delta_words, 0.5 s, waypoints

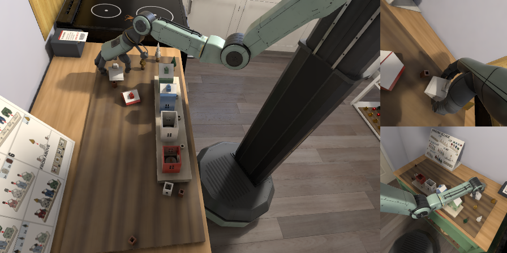R -227 649 782, -5 98 20, -97 0 -23, 74, tips 19 10 149, 31 102 150, 9 103 150, -13 48 79. Base. Camera 695, 12 78 61, 99 -15 0

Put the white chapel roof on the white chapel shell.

R left 1 away 2 close 17t500507500i500492500m500489500r500500500
